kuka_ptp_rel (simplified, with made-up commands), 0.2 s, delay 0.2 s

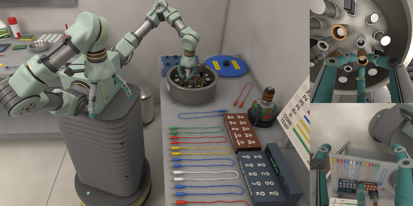R joints 166 51 -118 98 -112 162 66, 290 -318 1233, 0 0 -100, 0 100 0, 142, tips 0 -82 147, 71 41 147, -71 41 147. L joints -37 133 36 111 -83 85 -56, 427 305 959, -4 -2 -100, 29 -96 0, 27, tips 0 24 145, 18 -9 145, -19 -11 145. Torso joints 254. Base. Camera 667 -841 1707, -28 73 -63, 94 34 -2

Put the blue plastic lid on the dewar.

L: PTP_REL {A1 3.39, A2 0.14, A3 -1.44, A4 -2.66, A5 0.31, A6 3.53, A7 -0.14}
L: GRIP(48.4)
L: SET_thumb({thumb_x 0.0, thumb_y 6.3, thumb_z 1.6})
L: SET_index({index_x 6.4, index_y -3.9, index_z 1.7})
L: SET_middle({middle_x -6.4, middle_y -4.6, middle_z 1.7})
